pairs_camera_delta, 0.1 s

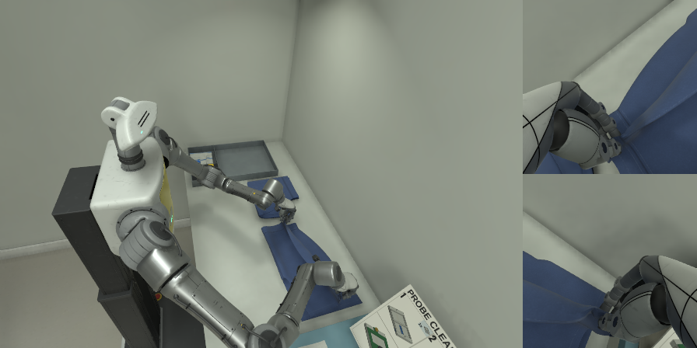R 305 460 1083, -7 76 64, 96 -13 26, 0, tips 18 47 134, 24 64 135, 6 63 136, -12 58 132. L 112 235 1402, -22 77 60, -94 0 -35, 0, tips 18 -48 134, 25 -64 135, 7 -62 135, -11 -59 131. Base. Camera 1159, 6 -76 -65

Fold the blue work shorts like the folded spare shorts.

R: position x=-32 y=-15 z=-26 rotation rx=-0.5 ry=-1.5 rz=+1.7 grip=-1 thumb thumb_x=+3 thumb_y=+25 thumb_z=-11 index index_x=-1 index_y=-12 index_z=-5 middle middle_x=+0 middle_y=-9 middle_z=-4 | L: position x=-20 y=-7 z=-14 rotation rx=+0.3 ry=+0.7 rz=-0.8 thumb thumb_x=+2 thumb_y=-22 thumb_z=-11 index index_x=-2 index_y=+13 index_z=-5 middle middle_x=-1 middle_y=+6 middle_z=-2 ring ring_x=+0 ring_y=+0 ring_z=+0 | base forward=+0 left=+0 turn_left=+0.0
